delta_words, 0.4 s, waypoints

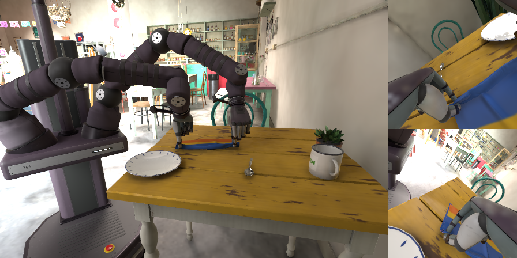R -67 318 776, -1 100 0, 2 0 100, 0, tips 15 31 141, 15 45 141, 7 37 66, -9 37 57, -23 35 52. L 152 317 763, -1 100 0, 2 0 100, 0, tips 15 -32 140, 15 -45 141, 7 -38 65, -10 -37 57, -23 -36 52. Camera 343, -1 31 95, 100 3 0

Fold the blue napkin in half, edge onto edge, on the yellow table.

R down 1 near 5 tipaway 0 open 1t502522493i504481491m500500500r500500500l500500500 L down 2 near 5 tipaway 0t502480494i504518491m500500500r500500500l500501500
